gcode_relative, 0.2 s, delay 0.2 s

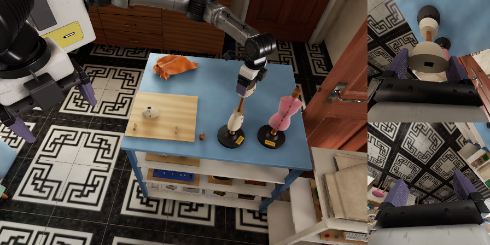R 587 -136 729, 0 0 -100, 0 100 0, 94. L 593 465 375, 0 0 -100, -11 99 0, 79. Base. Camera 891 -149 1029, -42 40 -82, 68 73 1

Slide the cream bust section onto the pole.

T2 G91 G1 X0.8 Y0.4 Z-10.5 A0.0 B-0.1 C0.8 S74.8
